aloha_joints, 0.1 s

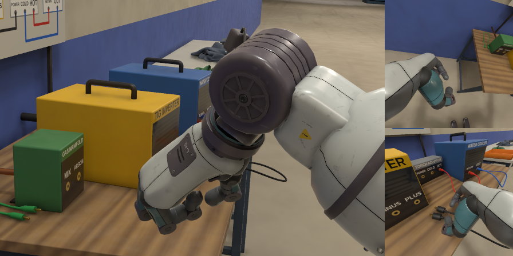R joints -10 13 37 120 15 -62 60, 444 -596 882, 54 18 -82, 32 -95 0, 19, tips 24 31 133, 26 85 135, 8 54 93. L joints 23 53 0 116 77 -88 50, 541 319 1089, -28 -61 -74, -91 -7 40, 13, tips 24 -35 133, 26 -82 135, 9 -55 93. Torso joints 559. Base. Camera 567 975 1382, -2 -96 -27, -100 1 5
[0.394, 0.924, -0.004, 2.028, 1.350, -1.542, 0.878, 0.11, 0.024, -0.035, 0.133, 0.026, -0.082, 0.135, 0.009, -0.055, 0.093, -0.174, 0.233, 0.642, 2.101, 0.259, -1.083, 1.042, 0.16, 0.024, 0.031, 0.133, 0.026, 0.085, 0.135, 0.008, 0.054, 0.093, 0.559, 0.000, 0.000, 0.000]

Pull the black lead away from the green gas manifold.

[0.392, 0.924, -0.002, 2.030, 1.351, -1.542, 0.878, 0.11, 0.024, -0.035, 0.133, 0.026, -0.082, 0.136, 0.009, -0.055, 0.093, -0.151, 0.209, 0.604, 2.071, 0.211, -1.054, 1.050, 0.15, 0.024, 0.031, 0.133, 0.026, 0.085, 0.135, 0.008, 0.053, 0.093, 0.559, 0.000, 0.000, 0.000]
